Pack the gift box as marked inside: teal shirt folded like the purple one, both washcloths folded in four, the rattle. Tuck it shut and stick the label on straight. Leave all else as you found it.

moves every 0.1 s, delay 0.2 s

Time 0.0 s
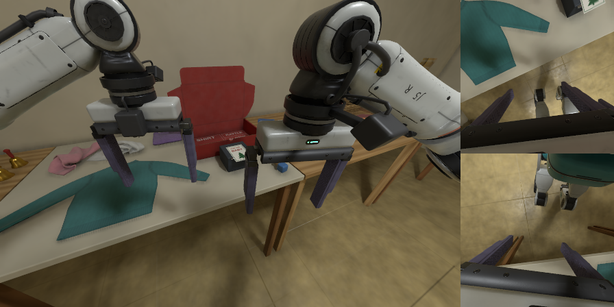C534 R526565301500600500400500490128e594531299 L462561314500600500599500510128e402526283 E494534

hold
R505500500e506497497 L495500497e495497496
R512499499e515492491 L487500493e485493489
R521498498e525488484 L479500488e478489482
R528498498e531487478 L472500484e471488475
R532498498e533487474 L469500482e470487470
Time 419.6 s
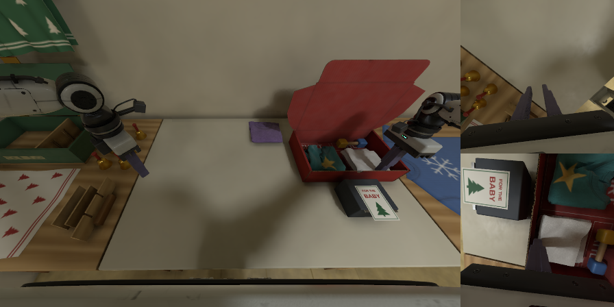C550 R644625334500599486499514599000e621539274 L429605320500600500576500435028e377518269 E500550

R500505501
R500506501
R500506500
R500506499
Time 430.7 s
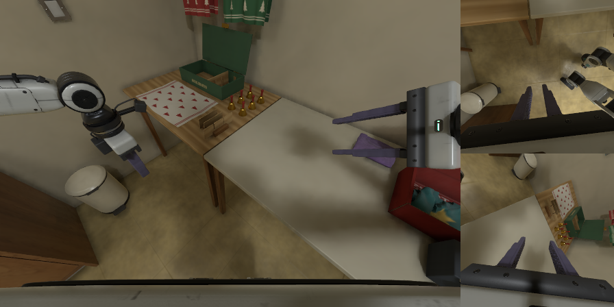C550 R566568321458569558500436576064e638537222 L429605320500600500576500435028e377518269 E500550

B477502420
L500500500 B477502420
B478502422
B478501424
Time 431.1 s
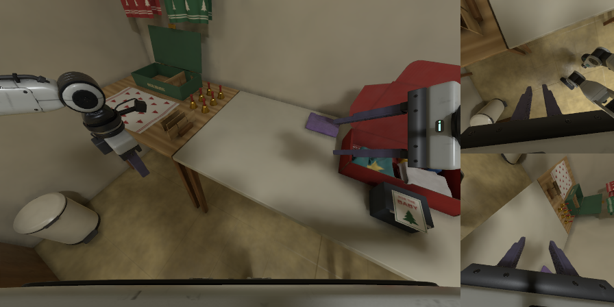C550 R567568321458569558500436576064e638538222 L429605320499600500576500435028e377518269 E500550

B479501427
B481501432
B482501438
R499500501 B484501445
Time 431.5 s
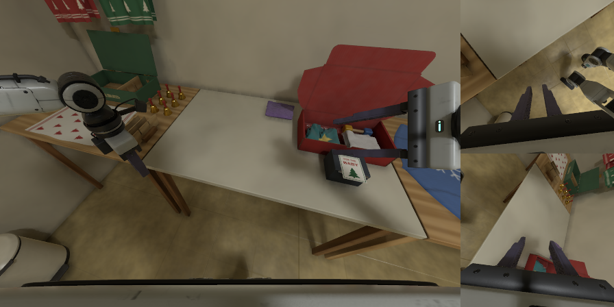C550 R567568321458569559500435576064e638538222 L429605320499600500576500435028e377518270 E500550

B486501452
R499500501 L499500500 B489500459
B491500468
B493500477
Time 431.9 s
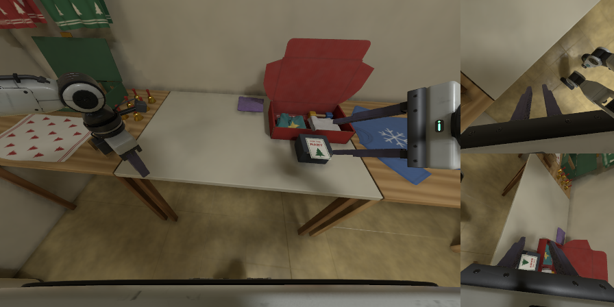C550 R567567321458569559500435576064e638538223 L429605320499600500576500435028e377518269 E500550

R499500500 L499500500 B496500487
L499500499 B499500494
R499500501 B502500494
B504500486
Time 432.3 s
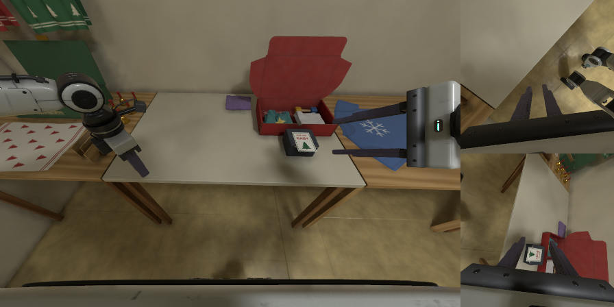C550 R566567321458569559500435576064e638537223 L429605320500600500576500435028e377518269 E500550

B507500476
L501500501 B510500466
R501501500 B512500457
B514499450
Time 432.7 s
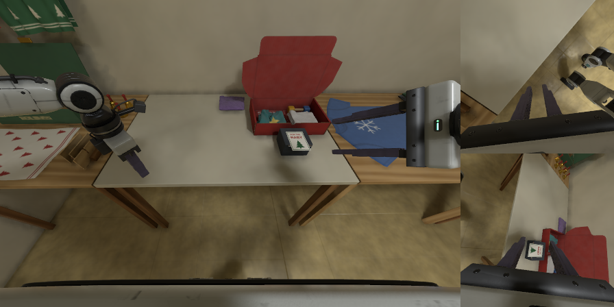C550 R566567321458569558500436576064e638537223 L429605320500600500576500435028e377518269 E500550

B516499443
R501500500 B518499437
B519499431
L501500500 B521498427
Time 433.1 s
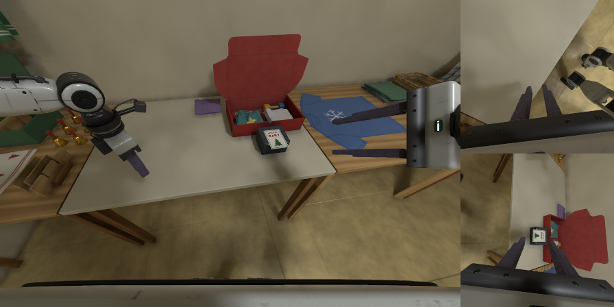C550 R566568321458569558500436576064e638538223 L429605320500600500576500435028e377518269 E500550

B522498424
L501500501 B522498421
B522499420
B522499420
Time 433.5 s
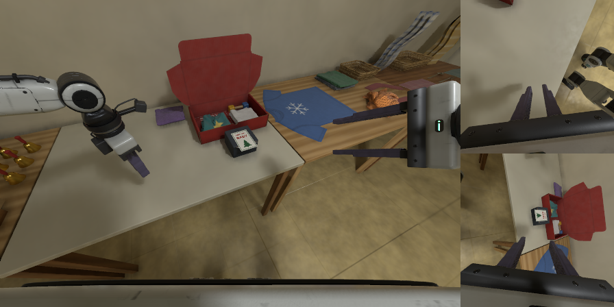C550 R567567321458569558500436576064e638538222 L429605320500600500576500435028e377518269 E500550

B522498421
B522498423
B521499426
B520499431
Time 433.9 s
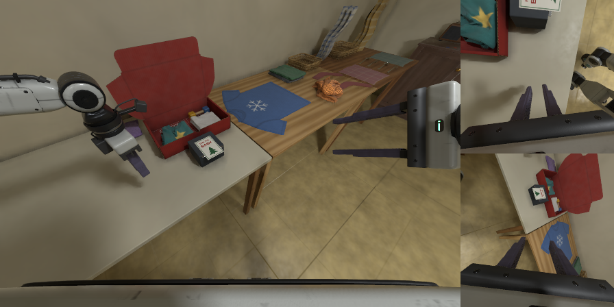C550 R567567321458569558500436576064e638538222 L429605320500600500576500435028e377518269 E500550

B518499436
B516499442
B514499449
L499500499 B513499457
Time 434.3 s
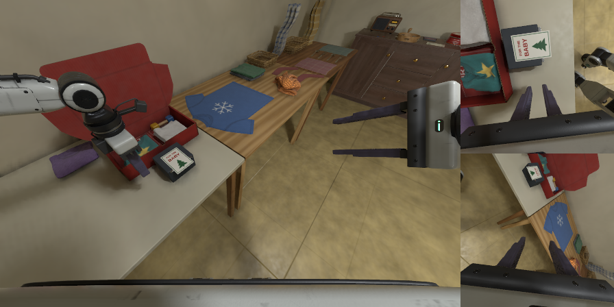C550 R567568321458569558500436576064e638538222 L429605320499600500576500435028e377518269 E500550

B510500465
R499500500 B507500474
B505500483
R499500500 L499499499 B502500492
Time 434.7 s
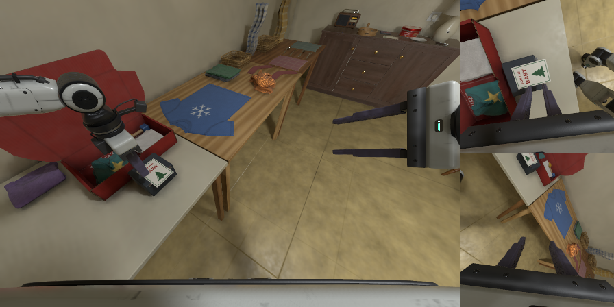C550 R566568321458569558500436576064e638537222 L429605320499600500576500435028e377518269 E500550

B501500502
B503500512
B506500521
R499500502 L499501501 B509500530
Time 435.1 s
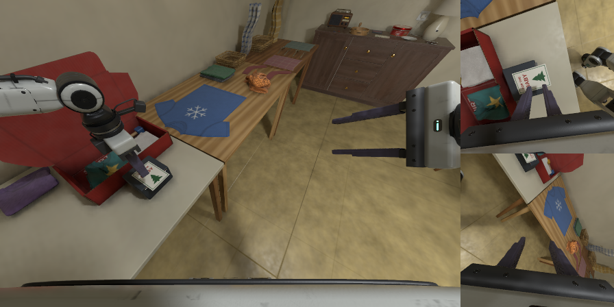C550 R566567321458569559500435576064e638537223 L429605320500600500576500435028e377518269 E500550

R499500501 B511501539
B514501547
R499500500 B516501554
B517501560
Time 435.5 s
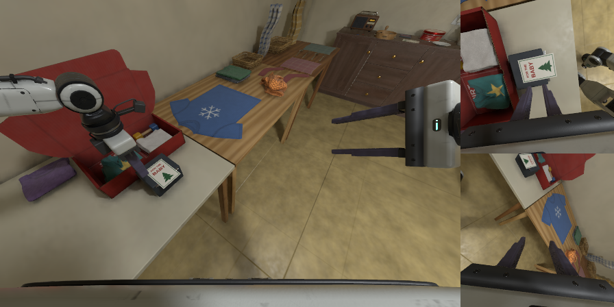C550 R566567322458569558500436576064e638537223 L428605320500600500576500435028e377518269 E500550

L499500499 B518501566
L499500499 B520501572
B521501576
R500500501 B522502578
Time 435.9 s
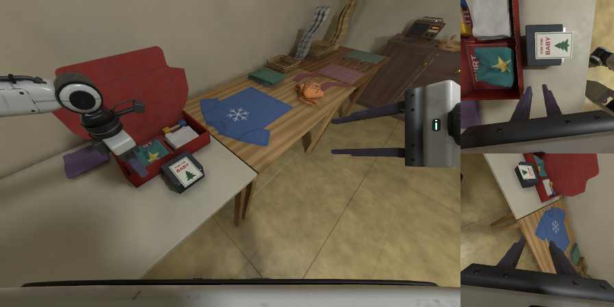C550 R566567322458569558500436576064e638537224 L428605320500600500576500435028e377518268 E500550

B523502580
R499500500 B523502580
B522501580
B522501578
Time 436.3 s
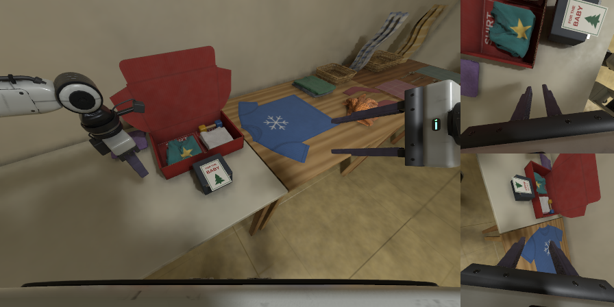C550 R566568322458569558500436577064e638537223 L428605320500600500576500435028e377518268 E500550

B521502575
B520502571
B518501567
B517501561
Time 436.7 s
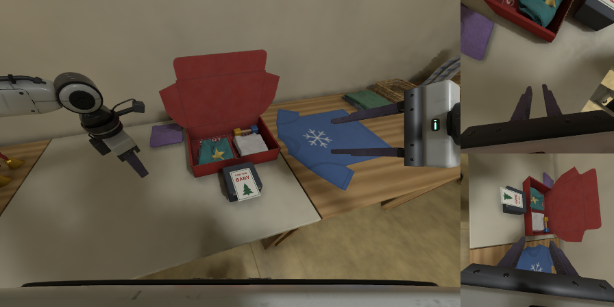C550 R566568322458569558500436577064e638537223 L428605319500600500576500435028e377518268 E500550

B515501554
B513500546
R501499499 B511500538
B509500530
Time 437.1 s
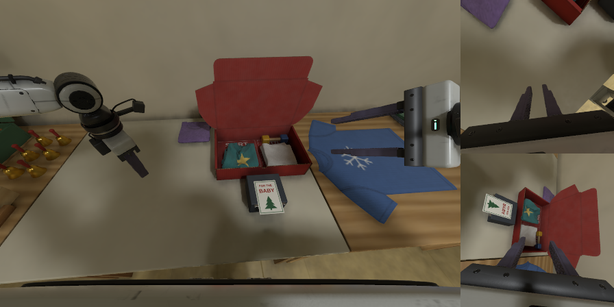C550 R566568322458570558500436577064e638537223 L428605319500600500576500435028e377518268 E500550

L501500500 B506500521
B503500511
R501500499 L501500500
hold
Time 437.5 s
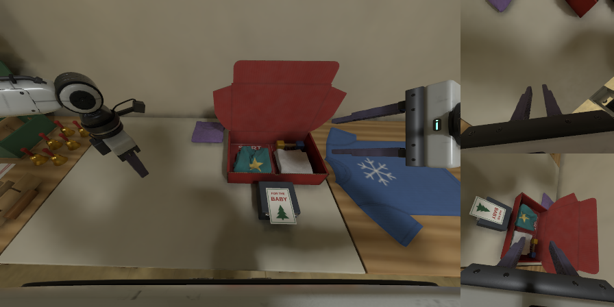C550 R566567322458569558500436577064e638537223 L429605320500600500576500435028e377518268 E500550

hold
hold
L509500503501498500503
L519499506502496499496
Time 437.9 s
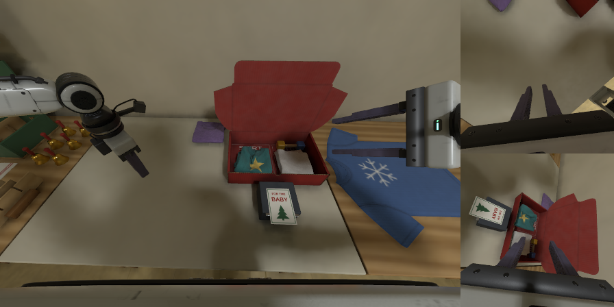C550 R566567321458569558500436576064e638537223 L429605320500600500576500435028e377518269 E500550

L528498509502495498500
L534498512503494498493
L537499514503493498500e523492523
L538499515503493498500
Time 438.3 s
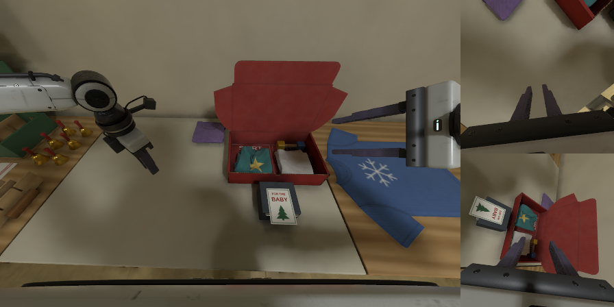C550 R566567321458569558500436576064e638537223 L440605324501600503581501441021e383517276 E500550

L538499515503493498500
L537500515504492497495
L536500514504492497500
L536500514504493498497
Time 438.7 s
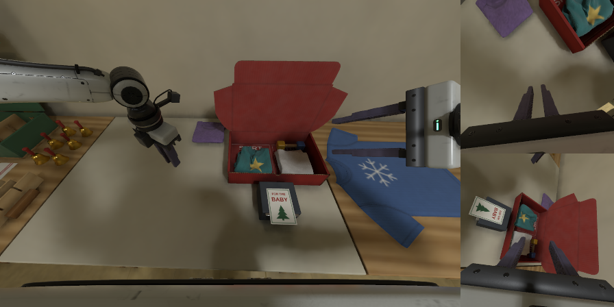C550 R566568321458569558500436577064e638537223 L456605330503600508587501451016e394515285 E500550

L535500516504493498500e528498517
L535500517503493498497e528497515
L535500517504492498500e531499515
L536500518505491498500e532500514
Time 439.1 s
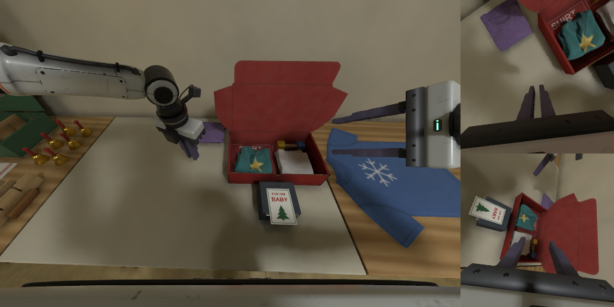C550 R566568321458569558500436576064e638537223 L472605337505599513592501461010e406514293 E500550

L537500519505490498500e535501513
L538501520505490499497e537503512
L537503520505490499500e538504510
L535503521505490499495
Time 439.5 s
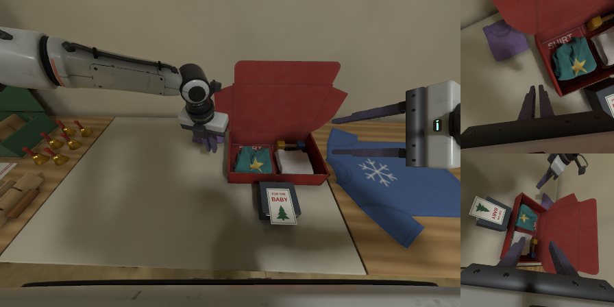C550 R566567321458569558500436577064e638537223 L488605345504598521597501475004e422515299 E500550

L533504520505490499500
L532506519505491498500
L529508517505492498500
L526511515504494499500
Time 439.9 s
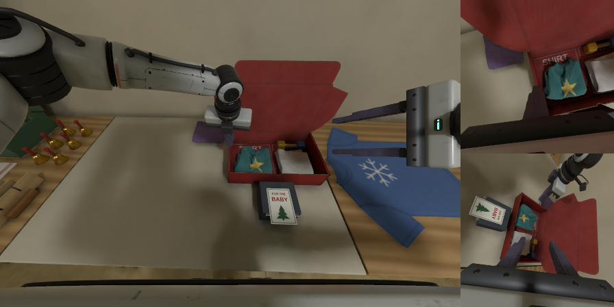C550 R566567321458569558500436576064e638537223 L503607354502596527600501490000e438519302 E500550

L522517512502497500500
L518522509501499500500e526517500
L513521507
L509516505
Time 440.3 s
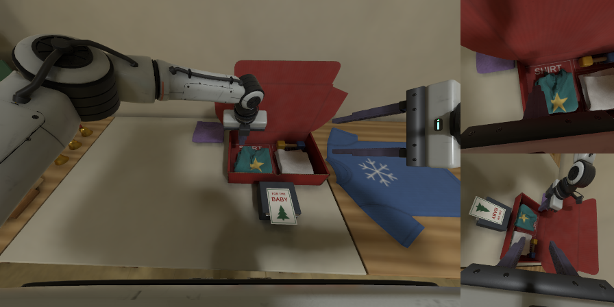C550 R566567321458569558500436576064e638537223 L513614359500595530600501497000e451526302 E500550

L504509502
L502503501
hold
hold
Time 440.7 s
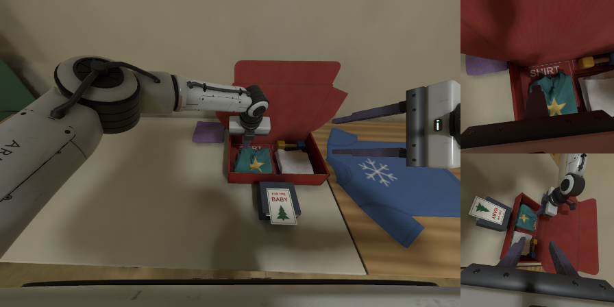C550 R566567321458569558500436576064e638537223 L516618361501595531600501496000e455530302 E500550

hold
L500502500
L500504500
L500505500
L500505500
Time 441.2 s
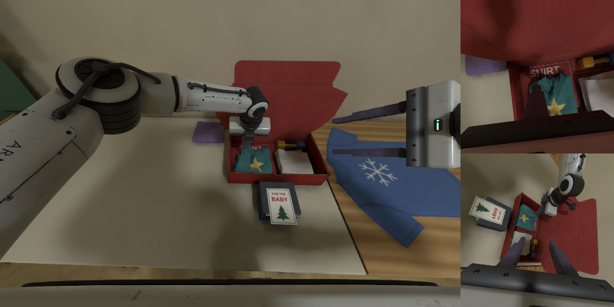C550 R566567321458569558500436576064e638537223 L516619361501595531600501496000e455530302 E500550

L501505500
L501505500
L501506500
L501506499
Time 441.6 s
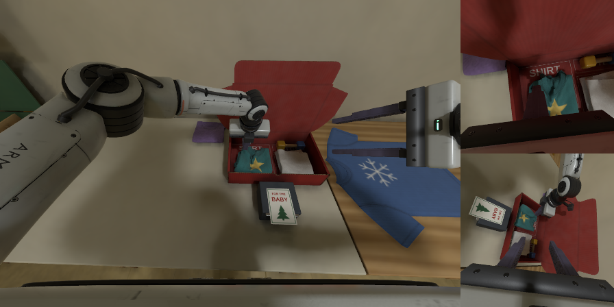C550 R566567321458569558500436576064e638537223 L516622361501595531600501496000e456532302 E500550

L501506499
L501505500
L501505500
L500505500
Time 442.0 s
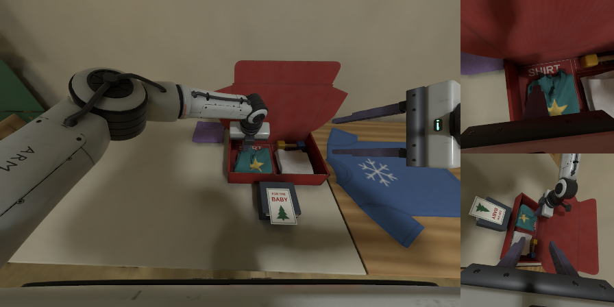C550 R566567321458569558500436576064e638537223 L517624361501595531600500496000e456534302 E500550

L500506500
L501506500
L501505500
L500504500
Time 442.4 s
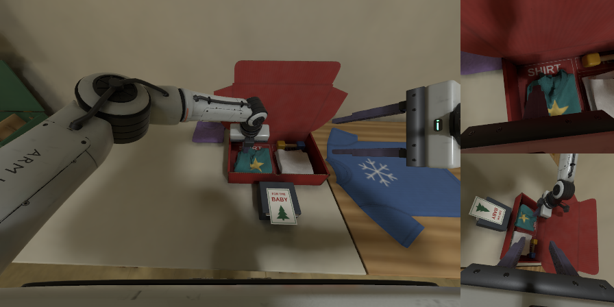C550 R566567321458569558500436576064e638537223 L517627361501595531600501496000e457535302 E500550

hold
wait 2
L499500501
L497501501
L495501500
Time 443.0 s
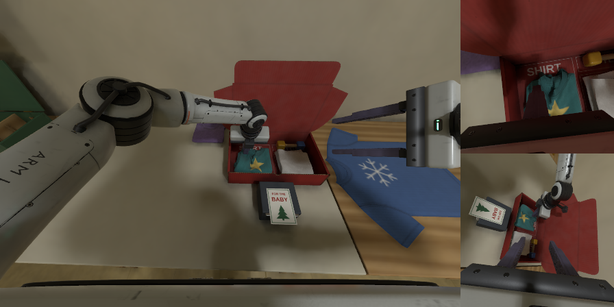C550 R566567321458569558500436576064e638537223 L517628361501595531600501496000e457536302 E500550

L493501500
L493500500
L493500501
L493501501e493496501
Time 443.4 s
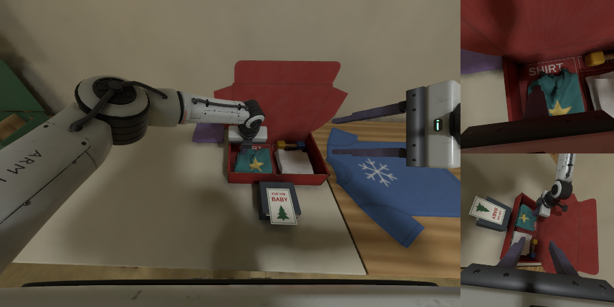C550 R566567321458569558500436576064e638537223 L515628361501595531600500496000e454536303 E500550

L493501500e495495500
L494501500
L495501500
L495500500
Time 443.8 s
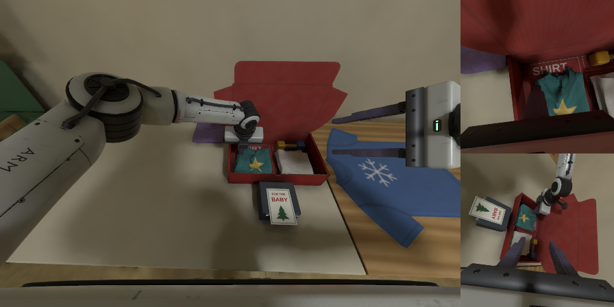C550 R566568321458569558500436576064e638537223 L512628361501595531600500496000e452534303 E500550

hold
L499500500
hold
hold
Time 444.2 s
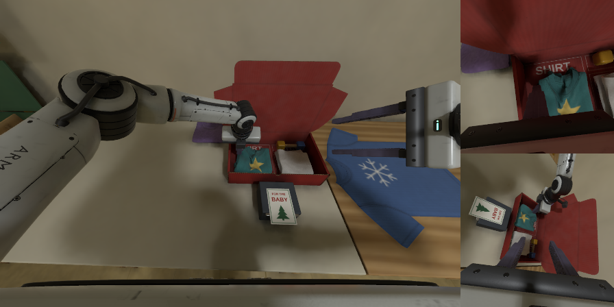C550 R566568321458569558500436576064e638537223 L510628361501595531600500496000e451534303 E500550

L500495501
L500490501500500499500
L502488503
L505489504
L511493505
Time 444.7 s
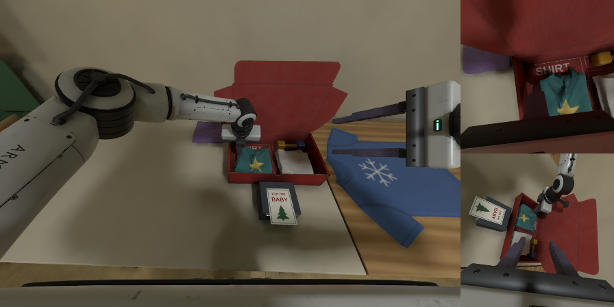C550 R566568321458569558500436576064e638537223 L510626361501595531600500496000e450532303 E500550

L515498505
L512503503
L506505503
L501508502
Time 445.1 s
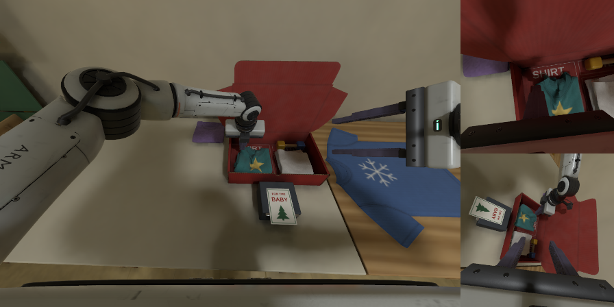C550 R566568321458569558500436576064e638537223 L515623363502595531600500496000e455534302 E500550

L501508501
L500505501
hold
hold
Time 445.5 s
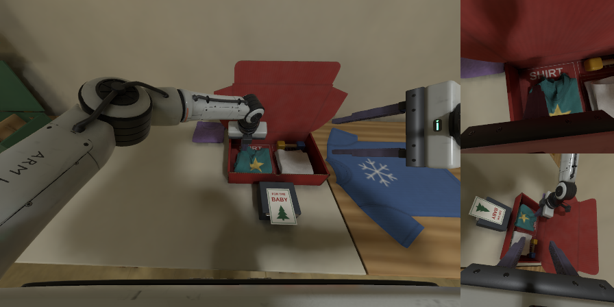C550 R566568321458569558500436576064e638537223 L516626364501595531600500496000e457537302 E500550

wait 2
L501501500
L501503500
L500505500
L500505500
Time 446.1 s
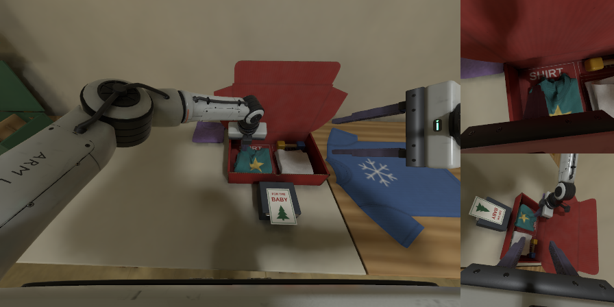C550 R566568321458569558500436576064e638537223 L516627364502595531600500496000e457537302 E500550

L500505500
L500506499
L500506499
L500506499500500501500
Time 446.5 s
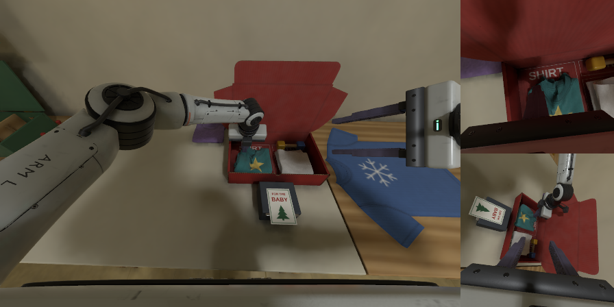C550 R566568321458569558500436576064e638537223 L516629364501595531600500496000e457539302 E500550

L500506499
L500506499
L500506500
L500506500
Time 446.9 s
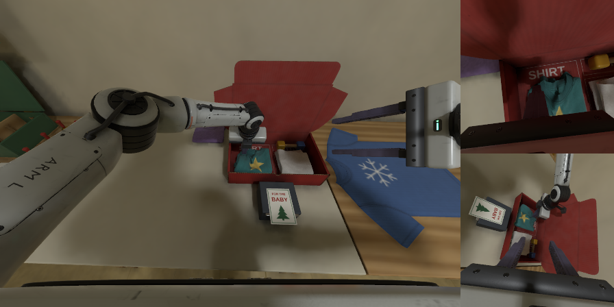C550 R566568321458569558500436576064e638537223 L516632364501595531600501496000e458541302 E500550

L500505500
L500500500
L500499500
hold
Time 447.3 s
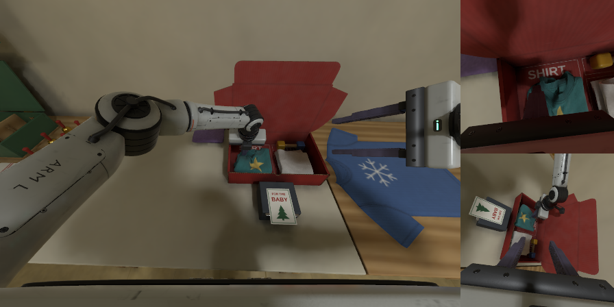C550 R566567321458569558500436576064e638537223 L516633364501595531600500496000e459541302 E500550

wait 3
L499501500
L497501501
L495501501
L495501501
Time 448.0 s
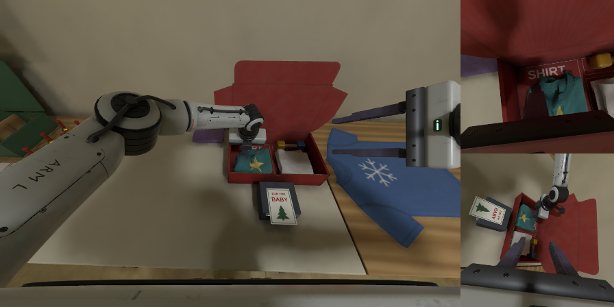C550 R566568321458569558500436576064e638537223 L516633364501595531600500496000e458541302 E500550

L494501501
L494500501
L494500502
L495501502
